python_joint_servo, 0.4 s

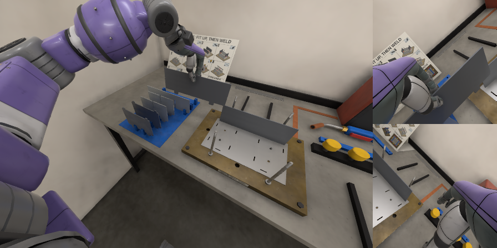R joints 106 67 -46 118 81 -88 29, 490 -251 251, 0 0 -100, 95 30 0, 72, tips 15 -12 123, 16 105 124, 6 44 74, -10 40 66. L joints 121 63 -74 106 73 -72 33, 575 251 213, 6 -1 -100, -98 19 -6, 0, tips 17 -41 123, 22 -54 125, 7 -50 125, -12 -46 121. Torso joints 372. Base. Camera 173 42 431, 60 36 -71, 52 -85 0
right.servo_j([1.855, 1.168, -0.795, 2.058, 1.405, -1.541, 0.510])
right.gripper.move(0.072)
right.move_thumb(0.015, -0.012, 0.123)
right.move_index(0.016, 0.105, 0.124)
right.move_middle(0.006, 0.044, 0.074)
right.move_ring(-0.010, 0.040, 0.066)
left.servo_j([2.110, 1.095, -1.289, 1.849, 1.273, -1.249, 0.578])
left.gripper.move(0.000)
left.move_thumb(0.017, -0.041, 0.123)
left.move_index(0.022, -0.054, 0.125)
left.move_middle(0.007, -0.050, 0.125)
left.move_ring(-0.012, -0.046, 0.121)
torso.move(0.372)
base.move(0.000, 0.000, 0.000)

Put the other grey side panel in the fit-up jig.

right.servo_j([1.852, 1.171, -0.796, 2.060, 1.405, -1.538, 0.510])
right.gripper.move(0.071)
right.move_thumb(0.016, -0.011, 0.123)
left.servo_j([2.132, 0.963, -1.310, 2.065, 1.170, -1.378, 0.911])
left.move_thumb(0.018, -0.074, 0.105)
left.move_index(0.019, -0.033, 0.114)
left.move_middle(0.005, -0.041, 0.119)
left.move_ring(-0.011, -0.043, 0.119)
